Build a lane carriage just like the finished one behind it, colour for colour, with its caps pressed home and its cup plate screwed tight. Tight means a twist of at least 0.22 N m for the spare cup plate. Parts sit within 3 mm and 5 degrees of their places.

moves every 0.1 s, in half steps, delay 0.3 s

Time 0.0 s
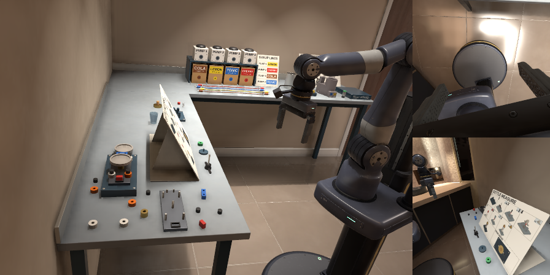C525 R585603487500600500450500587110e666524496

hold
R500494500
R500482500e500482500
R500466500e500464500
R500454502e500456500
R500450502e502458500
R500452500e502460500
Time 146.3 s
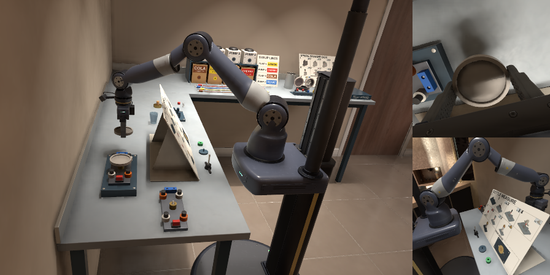C525 R428644548500600500478500597078e500544533

R517496442500464500500
R515500443500464500500
R515500443500466500500
R515500443499466498500
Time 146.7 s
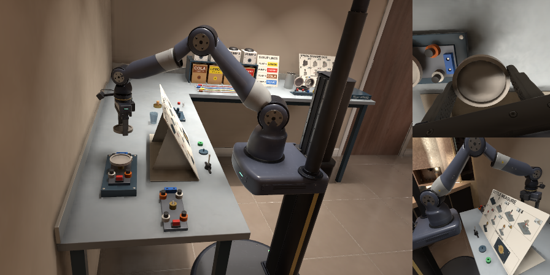C525 R430638537500600500455500589078e503538527

R516498445497464499500
R515498443498464501500
R517500442500464500500
R515500443500466500500
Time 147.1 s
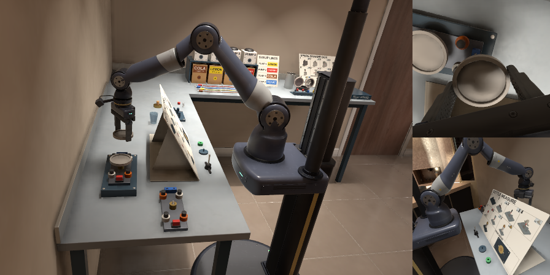C525 R433639524500600500433500574078e505535521

R515498443498466501500
R516498445498466501500
R515498443500464500500
R515500443500464500500
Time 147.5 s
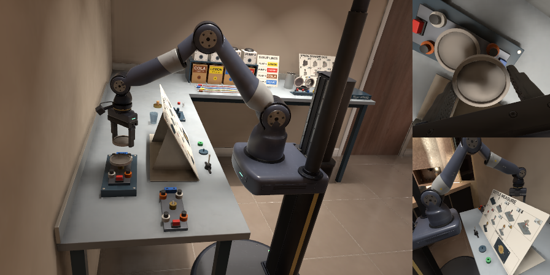C525 R436639512501600500415501553078e506533514

R515500443500464500500
R515500443500464500500
R515498443500464500500
R514498446498466501500
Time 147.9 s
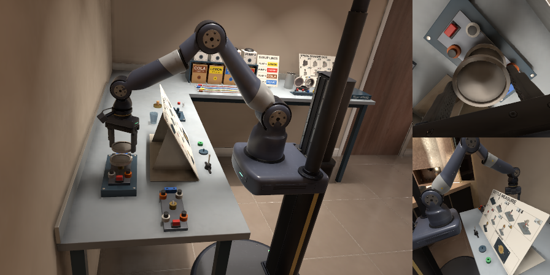C525 R439639499500600500404501528078e508532508

R514498446498466501500
R515498443500464500500
R515500443500464500500
R516500447500466500500
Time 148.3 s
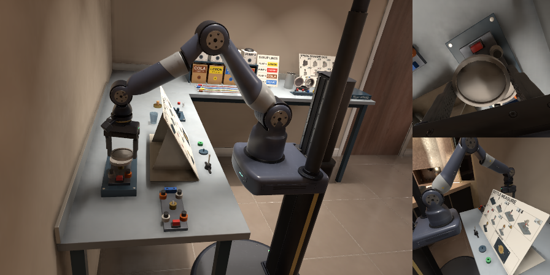C525 R441639486500600500400500501078e509532502

R518500451498466501500
R522500456498464501500
R527502464500464500500
R532504471500464500500
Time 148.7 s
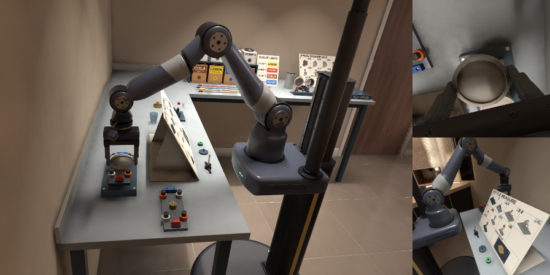C525 R444639474501600500403501475078e510533496

R538504477500464500500
R541504485500466500500
R543506490500466500500
R547508493500464500500
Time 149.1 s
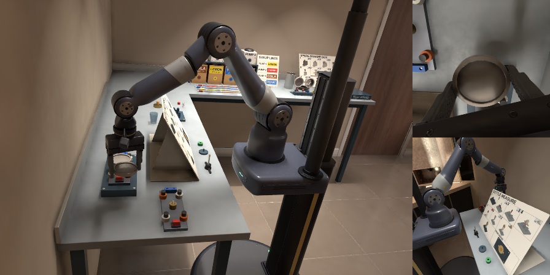C525 R450640465501600500414500449078e513532491

R549508494500466500500
R550508496500466500500
R548508497499464498500
R547508495499464498500
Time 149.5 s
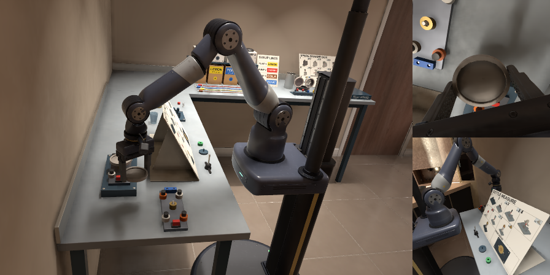C525 R459642462500600500431501428078e517529490

R547508495500466500500
R547508493498466501500
R548508493498464501500
R547508495500464500500
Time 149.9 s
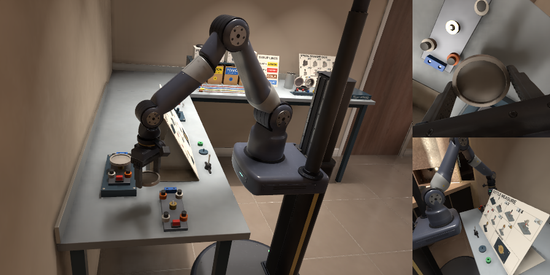C525 R468644461501600500450501413078e521526489

R545508496500466500500
R544510497500468500500
R541514495500470500500
R533518496499476498500
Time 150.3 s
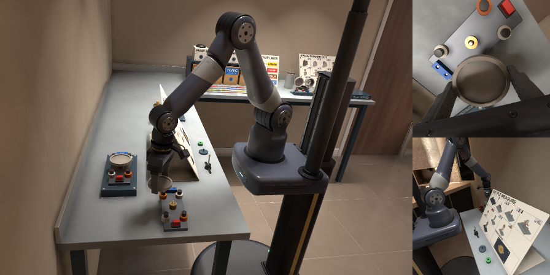C525 R480647459500600500478500402078e526523487

R525524499499482498500
R515526501500490500500
R507524502
R501516502
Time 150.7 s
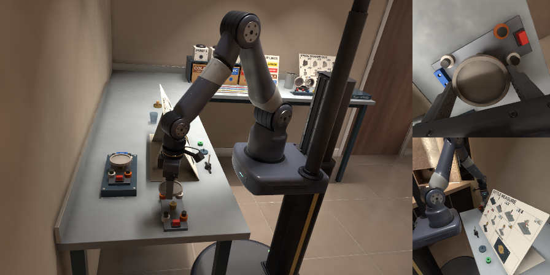C525 R488650457500600500501500400078e528522485

R499510503
hold
hold
hold
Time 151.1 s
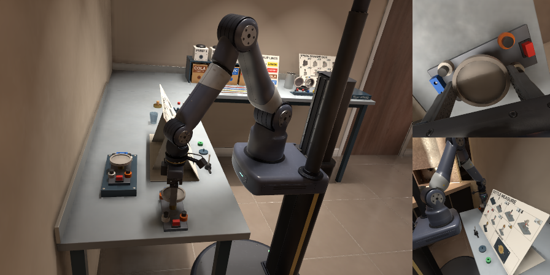C525 R490655457501600501505501400078e526525483

hold
hold
R501500502
hold
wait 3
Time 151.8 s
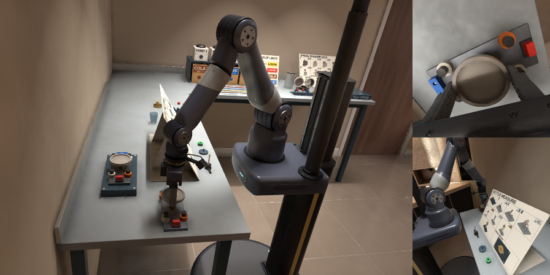C525 R490656457500600500505500400078e526525483

hold
R501500502
R503502503
hold
R503502501
hold
R503502501
